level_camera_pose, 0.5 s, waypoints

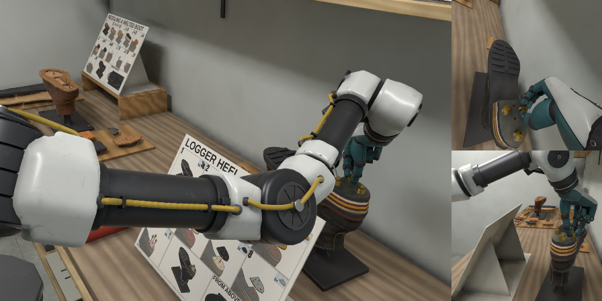R 289 421 763, 0 100 0, 6 0 100, 10, tips 14 35 124, 23 59 125, 6 59 125, -9 40 61, -21 39 55. Base. Camera 658, 2 44 90, 100 -4 0
R572605441500600500506500600010t500500500i500500500m500500500r500500500l500500500 B500500500

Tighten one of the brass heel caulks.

R572605441500600500570500571000t504519494i499493498m499491496r500501496l500501497
